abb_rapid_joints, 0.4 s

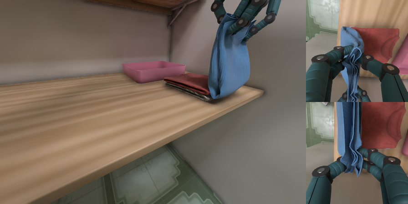R joints 112 71 -71 79 108 -93 -6, 579 -260 985, -1 18 -98, 75 65 11, 2, tips 0 -12 146, 12 7 145, -12 7 144. L joints 141 12 -90 57 -67 87 113, 497 -164 995, 12 3 -99, 75 65 11, 0, tips 0 4 142, 12 -13 147, -12 -13 147. Torso joints 399. Base. Head 2 28. Camera 189 3 953, 88 3 -47, 3 -100 0
T_ROB_R: MoveAbsJ [112.4,71.4,-71.5,78.9,108.2,-93.2,-6.3], vmax, fine, tool0;
T_ROB_R: g_MoveTo 2.2;
T_ROB_R: Set_thumb [0.0,-12.1,146.0];
T_ROB_R: Set_index [11.5,7.5,144.8];
T_ROB_R: Set_middle [-11.5,6.9,144.4];
T_ROB_L: MoveAbsJ [140.9,12.4,-90.4,57.4,-67.3,86.6,113.0], vmax, fine, tool0;
T_ROB_L: g_MoveTo 0.0;
T_ROB_L: Set_thumb [0.0,4.0,142.5];
T_ROB_L: Set_index [11.5,-12.8,147.1];
T_ROB_L: Set_middle [-11.5,-12.8,147.3];
Set_torso [398.9];
Set_base [0.0,0.0,0.0];
Set_head [2.0,28.0];

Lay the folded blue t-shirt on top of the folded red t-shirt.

T_ROB_R: MoveAbsJ [114.6,67.9,-73.8,74.7,108.4,-92.8,-7.0], vmax, fine, tool0;
T_ROB_R: g_MoveTo 0.0;
T_ROB_R: Set_thumb [0.0,6.6,136.4];
T_ROB_R: Set_index [11.5,-1.6,141.5];
T_ROB_R: Set_middle [-11.5,-1.9,140.9];
T_ROB_L: MoveAbsJ [140.1,13.8,-90.7,56.3,-67.7,86.9,110.6], vmax, fine, tool0;
T_ROB_L: Set_thumb [0.0,-6.2,137.7];
T_ROB_L: Set_index [11.5,1.8,140.4];
T_ROB_L: Set_middle [-11.5,1.8,140.4];
Set_base [0.0,0.1,0.0];
Set_head [1.9,28.0];
